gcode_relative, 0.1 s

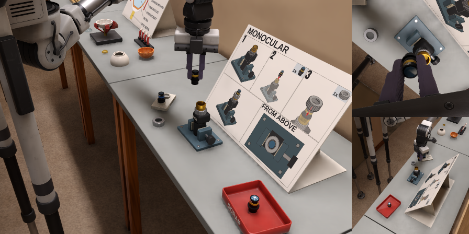R 540 -282 185, 0 1 -100, 70 -72 -1, 18. Base. Camera -81 -909 613, 56 63 -54, 75 -66 1

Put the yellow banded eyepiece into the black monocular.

G91 G1 X-2.6 Y-11.4 Z-6.5 A0.0 B0.0 C0.0 S0.5
